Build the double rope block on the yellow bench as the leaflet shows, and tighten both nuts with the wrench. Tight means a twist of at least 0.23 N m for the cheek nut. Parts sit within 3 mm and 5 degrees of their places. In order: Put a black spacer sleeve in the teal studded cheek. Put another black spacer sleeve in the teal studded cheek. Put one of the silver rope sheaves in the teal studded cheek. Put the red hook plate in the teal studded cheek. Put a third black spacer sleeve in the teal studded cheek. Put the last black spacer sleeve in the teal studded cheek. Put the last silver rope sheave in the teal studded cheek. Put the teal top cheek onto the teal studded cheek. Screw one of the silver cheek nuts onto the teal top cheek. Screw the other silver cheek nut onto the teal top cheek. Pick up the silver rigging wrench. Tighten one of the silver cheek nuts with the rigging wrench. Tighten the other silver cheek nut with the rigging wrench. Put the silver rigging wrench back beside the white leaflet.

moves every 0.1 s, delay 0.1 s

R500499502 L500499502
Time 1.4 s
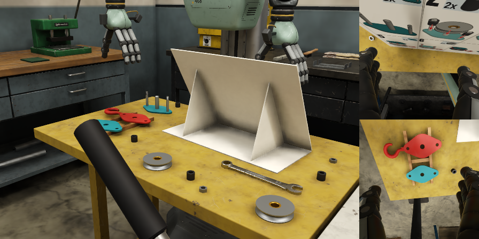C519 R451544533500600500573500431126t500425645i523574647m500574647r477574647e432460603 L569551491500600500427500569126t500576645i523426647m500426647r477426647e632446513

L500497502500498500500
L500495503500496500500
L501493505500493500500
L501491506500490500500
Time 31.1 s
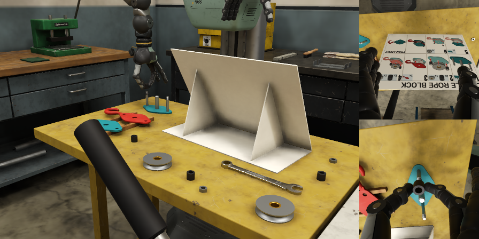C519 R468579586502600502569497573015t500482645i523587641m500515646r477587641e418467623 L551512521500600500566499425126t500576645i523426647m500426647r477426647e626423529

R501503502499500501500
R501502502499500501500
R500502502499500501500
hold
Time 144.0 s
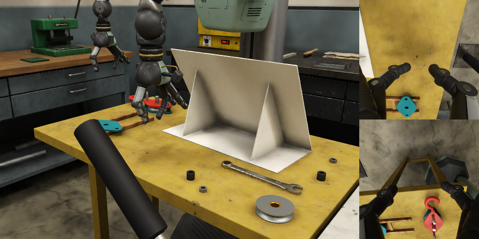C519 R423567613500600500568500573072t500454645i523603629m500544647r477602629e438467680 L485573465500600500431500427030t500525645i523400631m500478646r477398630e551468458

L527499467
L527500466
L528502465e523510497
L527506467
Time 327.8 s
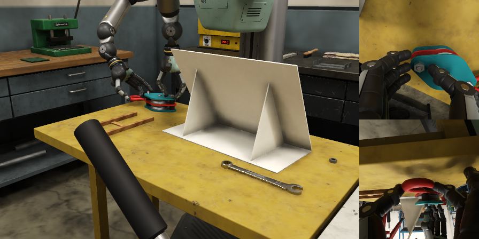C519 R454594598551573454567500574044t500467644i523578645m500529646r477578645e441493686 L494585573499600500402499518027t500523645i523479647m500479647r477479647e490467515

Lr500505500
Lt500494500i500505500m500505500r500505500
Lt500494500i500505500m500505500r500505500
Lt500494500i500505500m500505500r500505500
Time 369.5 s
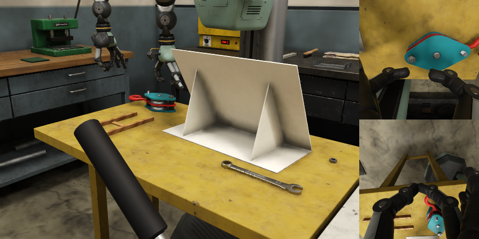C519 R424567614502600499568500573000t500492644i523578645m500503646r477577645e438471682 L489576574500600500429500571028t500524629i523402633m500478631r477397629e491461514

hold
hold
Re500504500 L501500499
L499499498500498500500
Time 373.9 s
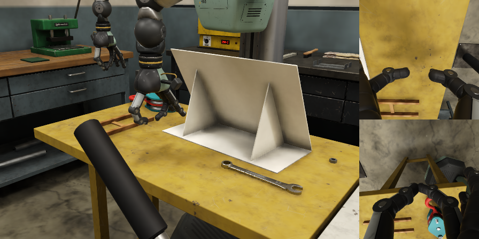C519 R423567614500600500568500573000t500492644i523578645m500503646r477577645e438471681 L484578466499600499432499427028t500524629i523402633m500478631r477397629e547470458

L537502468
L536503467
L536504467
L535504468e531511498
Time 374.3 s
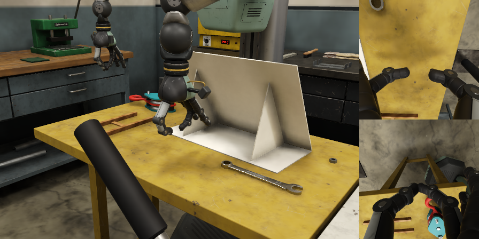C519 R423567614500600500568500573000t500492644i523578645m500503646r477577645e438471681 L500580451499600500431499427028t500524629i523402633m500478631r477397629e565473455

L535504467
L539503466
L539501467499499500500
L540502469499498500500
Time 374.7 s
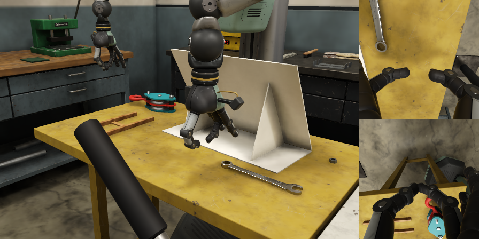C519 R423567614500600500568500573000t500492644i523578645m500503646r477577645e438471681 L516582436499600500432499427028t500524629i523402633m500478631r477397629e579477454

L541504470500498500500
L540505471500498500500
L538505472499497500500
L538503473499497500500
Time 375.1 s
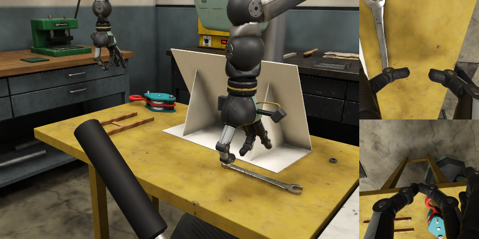C519 R424567614500600500568500573000t500492644i523578645m500503646r477577645e438471681 L534584422499600500434499425028t500524629i523402633m500478631r477397629e591480456

L540502475500497499500
L543502479500496499500
L545503486499496500500
L546504499499495500500
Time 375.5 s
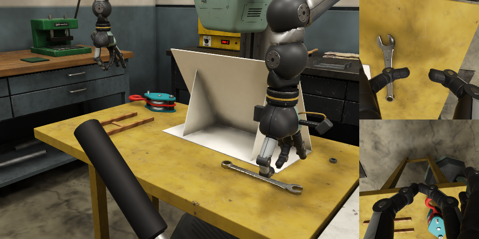C519 R423567614500600500568500573000t500492644i523578645m500503646r477577645e438471681 L552585411500600500438500421028t500524629i523402633m500478631r477397629e599482458

L547504512500494500500
L543504523500494500500
L538503530500495499500e537504522
L535502535500495499500
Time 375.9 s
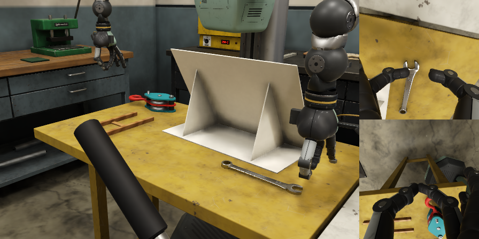C519 R424567614500600500568500573000t500492644i523578645m500503646r477577645e438471681 L572588417499600499445499416028t500524629i523402633m500478631r477397629e615486466

L534501537501494500500
L534501537501494500500e534497529
L534501537501495500500
L534501537501495500500
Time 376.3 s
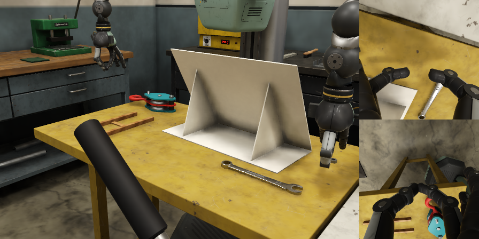C519 R424567614500600500568500573000t500492644i523578645m500503646r477577645e438471680 L587589433500600500452500412028t500524629i523402633m500478631r477397629e632487478

L532502538500495500500
L526504537500496500500
L519505534501498500500e517501526
L513506530501499500500
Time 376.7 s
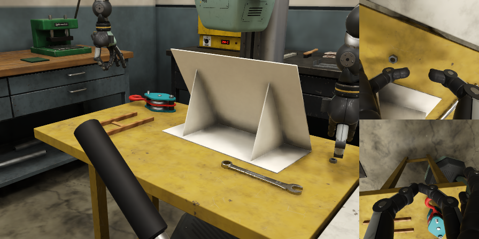C519 R424567614500600500568500573000t500492644i523578645m500503646r477577645e438471680 L600590449500600501458501409028t500524629i523402633m500478631r477397629e644485493

L509507524
L506506519
L504503513
L503501508
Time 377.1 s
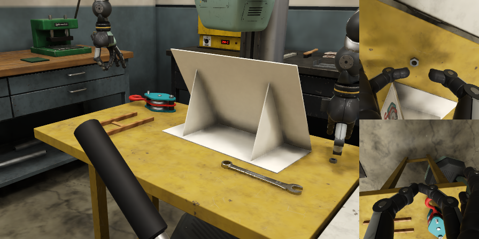C519 R423567614500600500568500573000t500492644i523578645m500503646r477577645e438470680 L603593459500600501459501409028t500524629i523402633m500478631r477397629e649485501

hold
hold
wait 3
L500499502
hold
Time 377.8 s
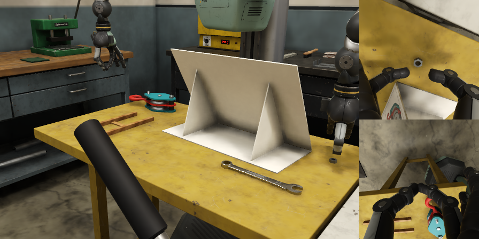C519 R423567614500600500568500573000t500492644i523578645m500503646r477577645e438470680 L603594460500600501459501409028t500524629i523402633m500478631r477397629e650485502

hold
hold
L500503501
L500506502500500499500
L500509502e498506496
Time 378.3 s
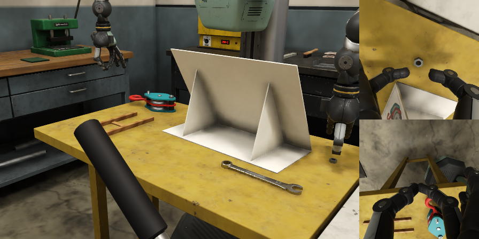C519 R423567614500600500568500573000t500492644i523578645m500503646r477577645e438470680 L603594460500600501459501409028t500524629i523402633m500478631r477397629e649485502

L499511503
L499509502500500500500
L500508502
L501508502
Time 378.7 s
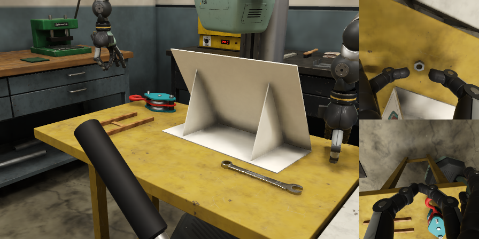C519 R423567614500600500568500573000t500492644i523578645m500503646r477577645e438471680 L603598461501600502459502409028t500524629i523402633m500478631r477397629e648487500

L500507501500500500500
L500505501
L500504501
L501503501
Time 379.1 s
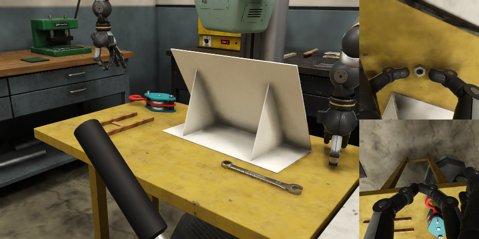C519 R423567614500600500568500573000t500492644i523578645m500503646r477577645e438471680 L603602461502600502459502409028t500524629i523402633m500478631r477397629e648488499

L501501501
hold
L501500501
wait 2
L500500501
L500501501t500501500m500502500
Lt500498500m500505500
Lm500505500
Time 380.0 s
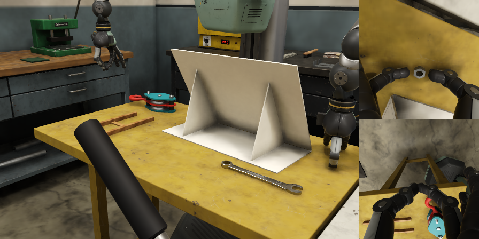C519 R423567614500600500568500573000t500492644i523578645m500503646r477577645e438471680 L603603461501600502459502409027t500523629i523402633m500478631r477397629e647488499

Lt500497501m500505500
Lt500496501m500505500
Lm500505500
Lt500496500m500505500
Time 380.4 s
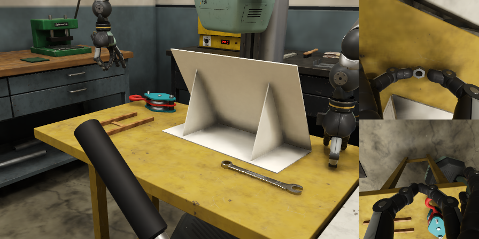C519 R423567614500600500568500573000t500492644i523578645m500503646r477577645e438471680 L603603461501600502459502409019t500521629i523402633m500484631r477397629e647488498

Lt500496500m500505500
Lt500501500m500501499
Lt500499499i500497498m500504497r500503503
L501500501i500501501m500505497r500506505
L501498501t500497499i500504503m500506497r500506505
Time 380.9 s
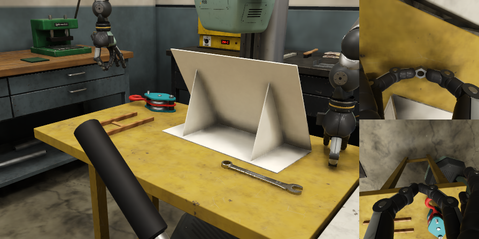C519 R423567614500600500568500573000t500492644i523578645m500503646r477577645e438471680 L603603461501600502459502409014t500519629i523401633m500487631r477398629e647488499

L501496501i500506505m500505498r500506505
L501495501t500496499i500506504r500506505e501500502
L500494501i500505504r500507505
L499494501r500507505
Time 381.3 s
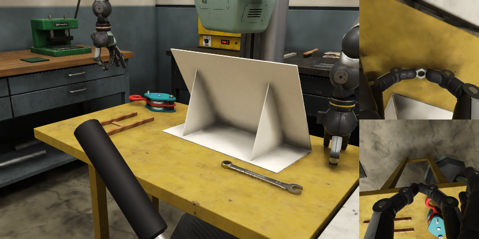C519 R423567614500600500568500573000t500492644i523578645m500503646r477577645e438471680 L603602461502600502459502409013t500519629i523406636m500488630r477404635e648488499

L500496501i500504503
Li500501500m500505498r500505503
hold
hold
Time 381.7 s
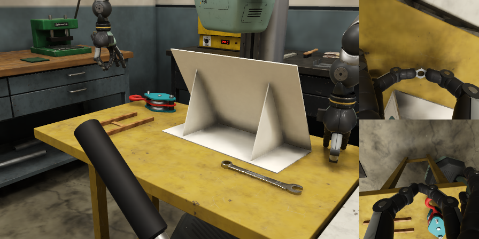C519 R423567614500600500568500573000t500492644i523578645m500503646r477577645e438471680 L603600461502600502459502409013t500519629i523410640m500488630r477411640e648487499

L501494501i500503502r500503501
L502488499t500497498i500506504r500503501
L501484496e502497503
L500481491i500503502r500502501
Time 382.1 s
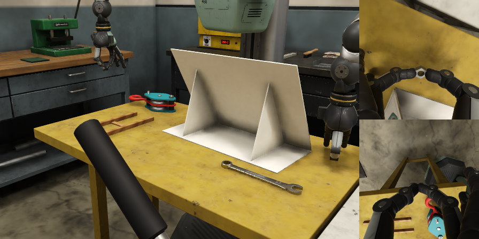C519 R423567614500600500568500573000t500492644i523578645m500503646r477577645e438471680 L603598460501600502459502409012t500518629i523412640m500488630r477416642e648486500

L495482481500500501500
L490486472
L483489465500501500500e483502473
L478492463499502500500
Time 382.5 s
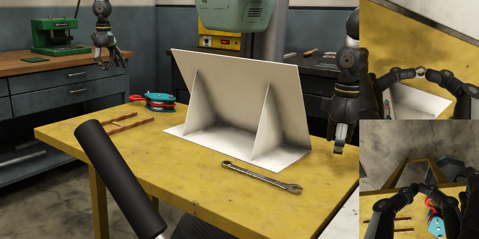C519 R424567614500600500568500573000t500492644i523578645m500503646r477577645e438471680 L601591452500600502458502409012t500518629i523415642m500488630r477418643e646485496

L474495465499503500500
L472497467499504500500e473501467
L471497468499504500500
L470497468499504500500
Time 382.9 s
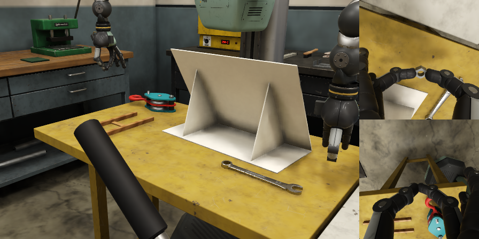C519 R423567613500600500568500573000t500492644i523578645m500503646r477577645e438471680 L589589436500600501454501411012t500518629i523415642m500488630r477418643e635485482

L468497468499504500500
L467498468499504500500
L466497468499504500500
L464496470499504500500
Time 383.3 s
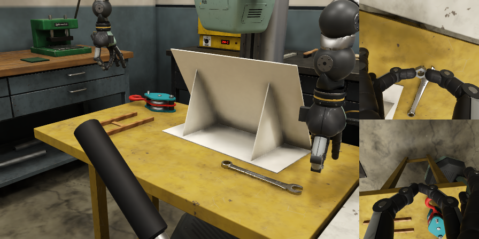C519 R423567614500600500568500573000t500492644i523578645m500503646r477577645e438471681 L575588421501600501449501414012t500518629i523415642m500488630r477418643e620485469

L461494478499503500500
L459493487499502500500e462497483
L459494499
L459494509499501501500
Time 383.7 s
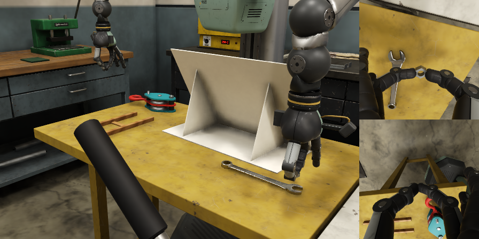C519 R423567613500600500568500573000t500492644i523578645m500503646r477577645e438471681 L558587411501600500445501416012t500518629i523415642m500488630r477418643e603484460

L461495519
L461494526500499500500e482497494
L462494528500498500500
L463494528
